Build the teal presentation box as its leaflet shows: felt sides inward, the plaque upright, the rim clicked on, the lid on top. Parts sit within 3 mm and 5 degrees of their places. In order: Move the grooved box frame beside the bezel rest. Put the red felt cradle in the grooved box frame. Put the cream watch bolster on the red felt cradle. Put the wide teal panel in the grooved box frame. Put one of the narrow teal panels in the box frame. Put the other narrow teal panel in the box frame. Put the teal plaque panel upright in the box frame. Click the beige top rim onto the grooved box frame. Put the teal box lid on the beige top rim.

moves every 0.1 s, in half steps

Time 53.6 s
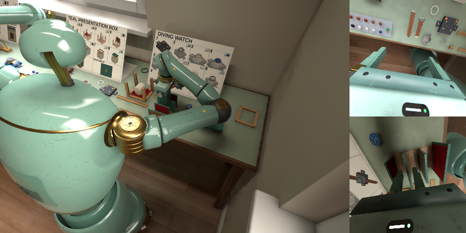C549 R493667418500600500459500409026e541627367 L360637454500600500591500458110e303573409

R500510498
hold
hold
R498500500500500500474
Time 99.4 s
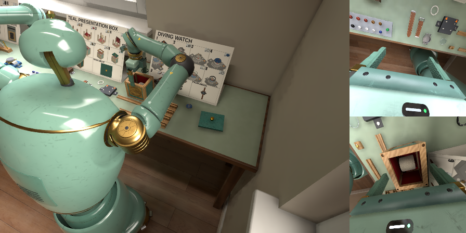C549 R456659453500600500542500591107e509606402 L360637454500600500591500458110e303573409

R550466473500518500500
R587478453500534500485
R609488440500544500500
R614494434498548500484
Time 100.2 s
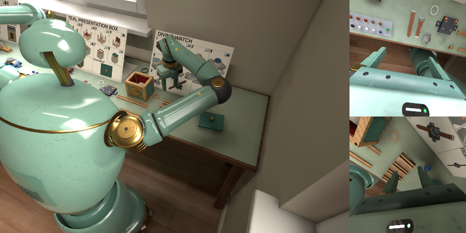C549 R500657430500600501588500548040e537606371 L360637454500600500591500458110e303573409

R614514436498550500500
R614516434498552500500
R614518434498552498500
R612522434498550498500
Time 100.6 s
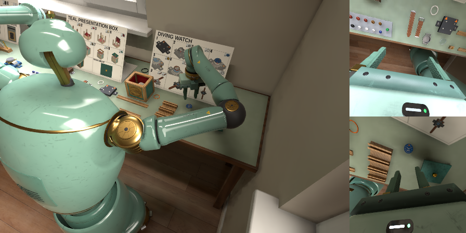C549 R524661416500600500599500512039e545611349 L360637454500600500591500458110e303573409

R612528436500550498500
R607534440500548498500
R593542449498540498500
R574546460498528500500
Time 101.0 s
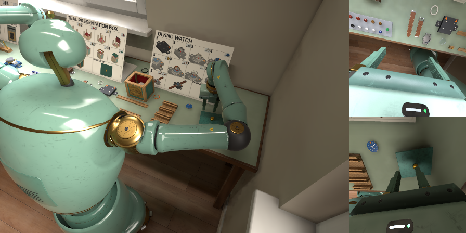C549 R545669405500600500598500481039e546617333 L360637454500600500591500458110e303573409

R545540474500516498500
R521532485500506498500
R504516494
hold
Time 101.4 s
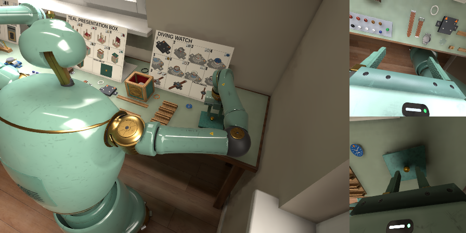C549 R550674402500600500597500476039e546620329 L360637454500600500591500458110e303573409

R500500500
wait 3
R496504500
R492512500
R494520500
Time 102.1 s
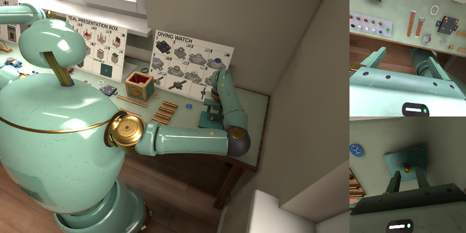C549 R549676402500600500597500476039e546620329 L360637454500600500591500458110e303573409

R496524498
R498522498
R500516498
R500508500
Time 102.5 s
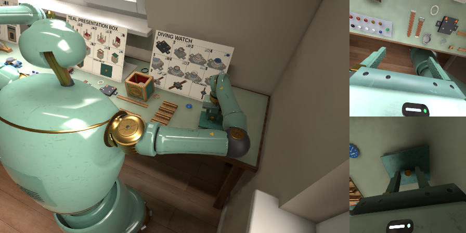C549 R549680402500600500597500476039e546622329 L360637454500600500591500458110e303573409

R500502500
hold
R500500498500500500461
hold
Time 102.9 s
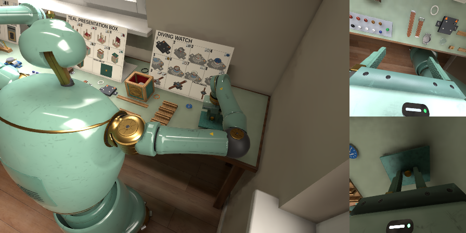C549 R549681402500600500597500476018e546622329 L360637454500600500591500458110e303573409

hold
hold
R500498500
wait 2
R498482500
R496462502
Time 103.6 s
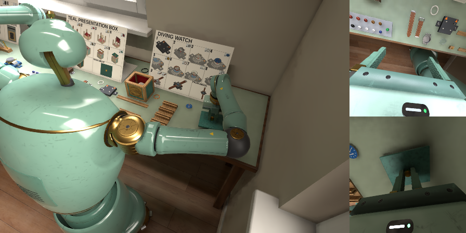C549 R549680402500600500597500476017e546622329 L360637454500600500591500458110e303573409

R481432509500502500500
R461412520500504500500
R434414537500504500500
R413430547500506500500
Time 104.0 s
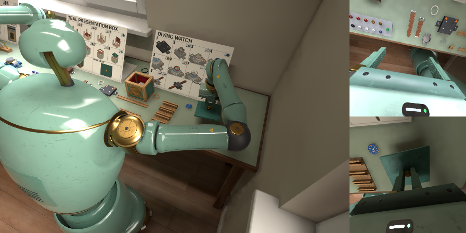C549 R543666405500600500597500474017e546617334 L360637454500600500591500458110e303573409

R401444553498506500500e494462576
R397452557500506500500
R393460558500506500500
R391468560500506502500
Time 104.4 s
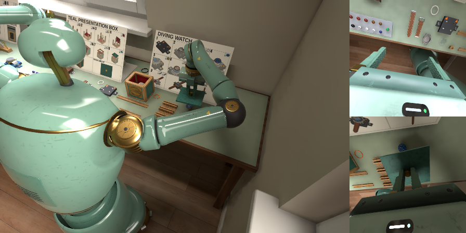C549 R519653419501600500595499469017e544610352 L360637454500600500591500458110e303573409

R393474560500506502500
R393478560502506502500
R393480560
R393482562502506500500
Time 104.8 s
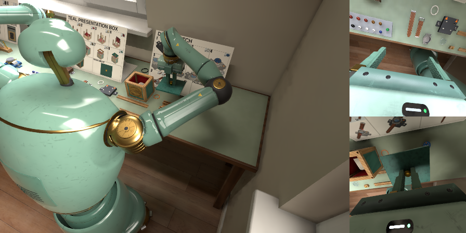C549 R496648431501600500594499466017e536606373 L360637454500600500591500458110e303573409

R391486562502506500500
R391490562502506502500
R397494557502506502500
R405498551
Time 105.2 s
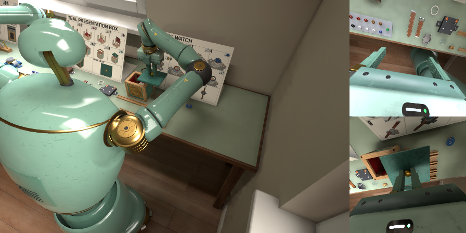C549 R473646444501600499592499461017e521604392 L360637454500600500591500458110e303573409

R420502542502504500500
R436506535
R455512526
R467518518
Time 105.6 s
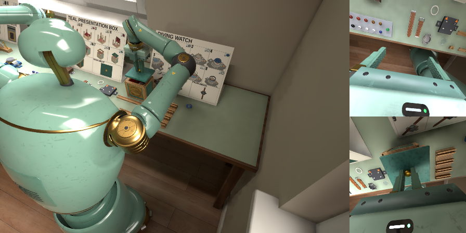C549 R459648452501600500591499460017e509604401 L360637454500600500591500458110e303573409

R481518511
R494514504
hold
R500502498
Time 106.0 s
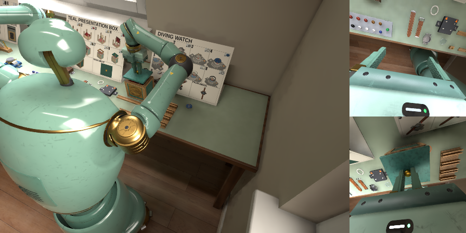C549 R456651453501600500591500460017e507606403 L360637454500600500591500458110e303573409

hold
R500498498
R500498498498500502500
R502506498496500508500
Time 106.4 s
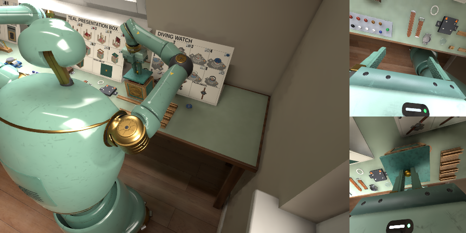C549 R456651453500600500591500460017e508606403 L360637454500600500591500458110e303573409

R502514498493500514500
R502514500495500512500
R502510500
R502506498
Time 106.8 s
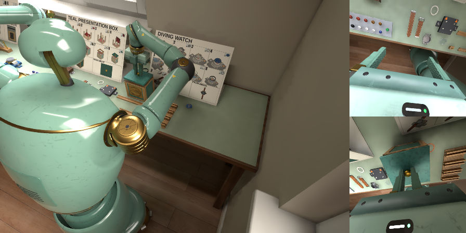C549 R457654453493600496591505460017e510610403 L360637454500600500591500458110e303573409

R504502500
R502502500502500496500
R500506498504500492500
R498508498505500490500
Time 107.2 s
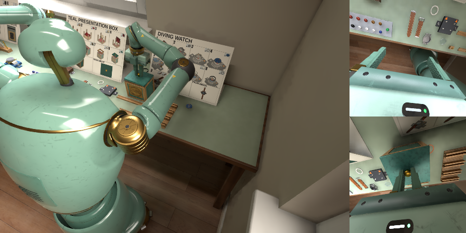C549 R457655453496600498591503460017e510610403 L360637454500600500591500458110e303573409

R498508498505500490500
R498504498
hold
hold
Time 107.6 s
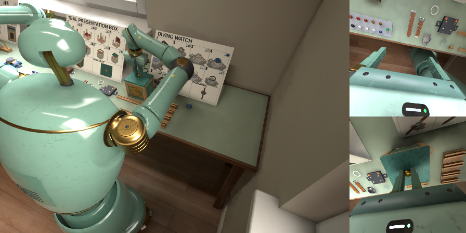C549 R457656453500600500591500460017e509610403 L360637454500600500591500458110e303573409

R500500498500500500523
hold
hold
hold
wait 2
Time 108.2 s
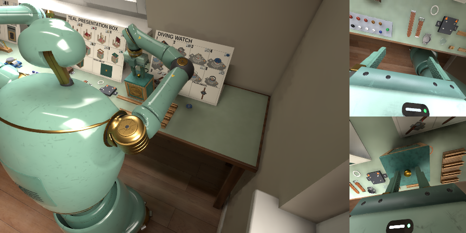C549 R457656453500600500592500460040e509610403 L360637454500600500591500458110e303573409

R498484498500500500511
R498464496500500500535
R494442492
R491428483500500500536
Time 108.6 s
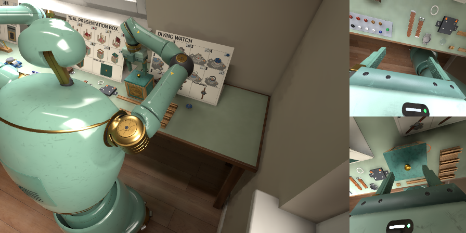C549 R456648452500600500591500460090e508605402 L360637454500600500591500458110e303573409

R486424469
R480430455500500500505
R475442445
R471458438
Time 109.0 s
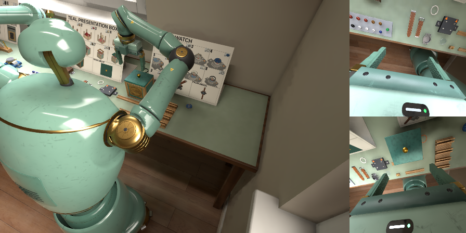C549 R452634442500600501592500460110e508596399 L360637454500600500591500458110e303573409

R475476447
R480488459
R489496477
hold
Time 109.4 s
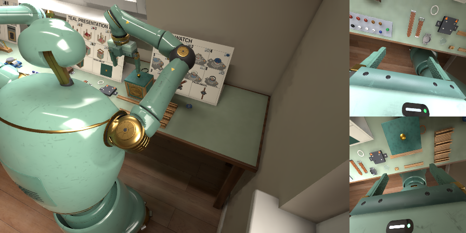C549 R448632435500600500592500460110e508594398 L360637454500600500591500458110e303573409

hold
hold
hold
hold
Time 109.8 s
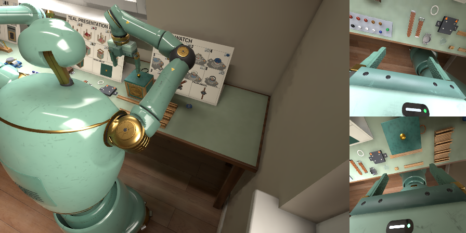C549 R449632435500600500591500460110e508595398 L360637454500600500591500458110e303573409

hold
hold
hold
hold
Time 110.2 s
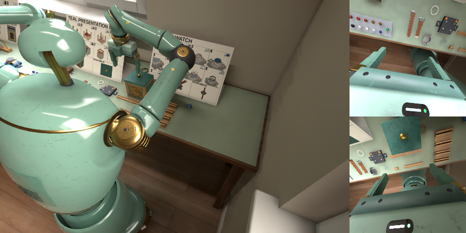C549 R449632435500600500591500460110e508595398 L360637454500600500591500458110e303573409

hold
hold
R500498498
done
